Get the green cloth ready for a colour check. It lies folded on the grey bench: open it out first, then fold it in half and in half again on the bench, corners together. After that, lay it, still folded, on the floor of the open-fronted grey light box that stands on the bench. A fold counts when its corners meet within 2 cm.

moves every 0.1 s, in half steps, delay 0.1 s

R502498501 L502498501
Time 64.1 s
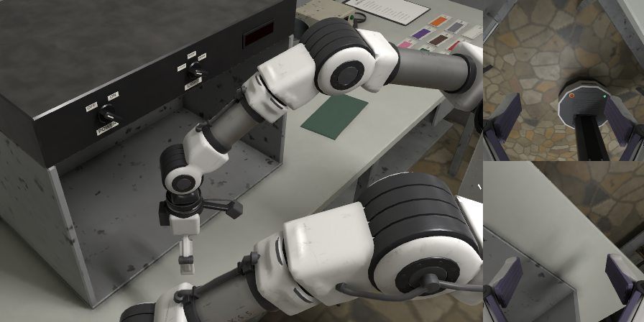C541 R474698407500600500506500400096e536596421 L474686320500600500494500600096e541588324

R502492501 L502492501
R502480501e495492503 L502480501e496492499
R504462501e495474503 L504462501e494474499
R504448501e495460503 L504446501e496462501
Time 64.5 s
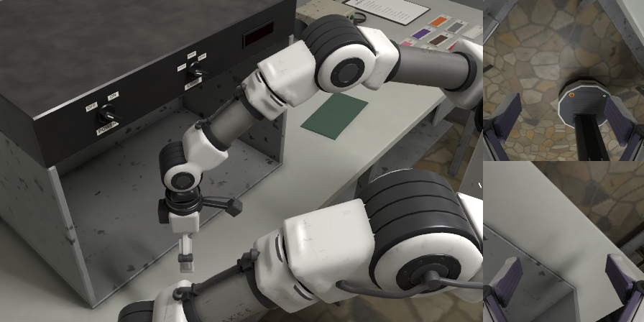C541 R473696407500600500506500400096e536595421 L473683320500600500494500600096e541587324

R505444503e497460503 L505442503e498462500
R502446501e497462503 L502444501e496464501
R502450501e495464503 L502452501e494466499
R502460501e493470504 L502462501e492470500
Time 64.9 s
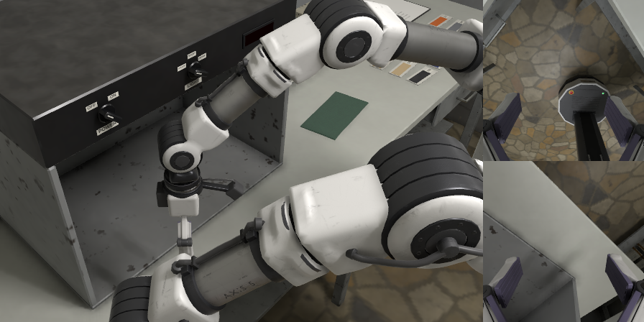C541 R474685407500600500506500400096e537584421 L474672320500600500494500600096e541576324

R502474501e491482504 L502474501e492482500
hold
hold
hold
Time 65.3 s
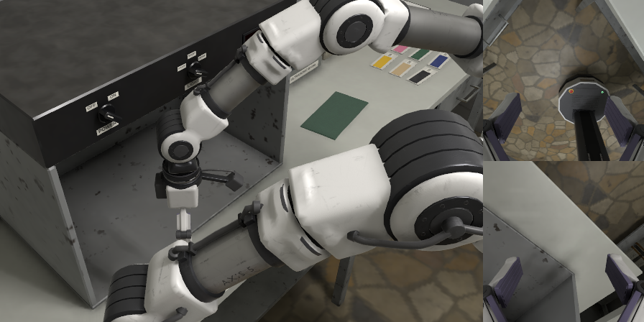C541 R474680407500600500506500400096e536578421 L474668320500600500494500600096e541570324

hold
hold
R513504522504496499500
R523514546510490498496
R533522572515486494500
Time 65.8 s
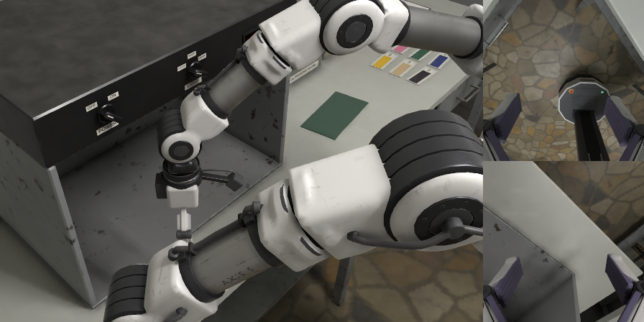C541 R474681408501600501507501400096e536578421 L474668320500600500494500600096e541570324

R541526589519482494494
R547528598521480493500
R554528600522476491497
R558524598520476487500
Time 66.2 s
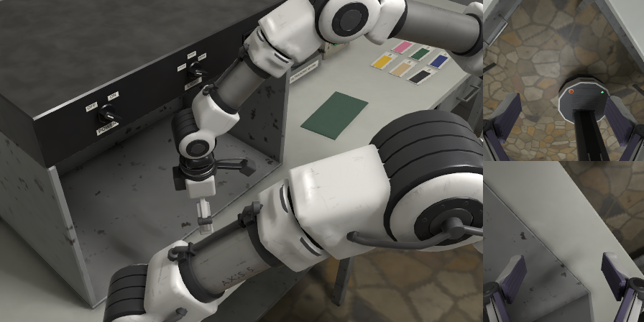C541 R482687425504599513519512403089e535576426 L474668320500600500494500600096e541570324

R561522597519474485496
R565520594517472484500
R568518591512472483497
R572514590510472483500
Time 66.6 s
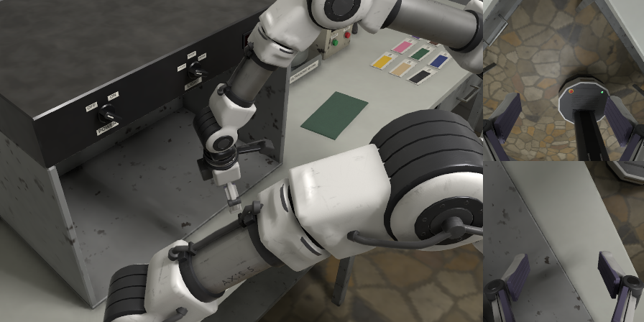C541 R494692444509596526538521410082e534574434 L474668320500600500494500600096e541570324

R576510587510472481496
R580508586506470480500
R581506582501470479496
R586506579499472478500
